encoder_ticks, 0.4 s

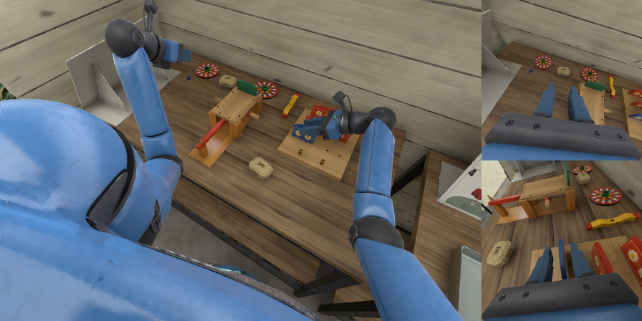R joints -15 45 62 52 -88 113, 656 125 83, 0 82 -57, 100 0 0, 36. L joints 45 38 121 29 -107 168, 544 531 274, 81 14 -58, 17 -98 0, 28. Torso joints 518. Base. Head 32 55. Camera 91 38 633, 49 30 -82, 53 -85 0
1874,2559,2759,2643,1049,3334,36,2560,2482,3424,2383,827,3954,28,518,0,0,2048,2412,2675

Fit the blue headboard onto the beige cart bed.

1874,2559,2758,2643,1049,3334,0,2560,2482,3424,2383,827,3954,28,518,0,0,2048,2411,2675
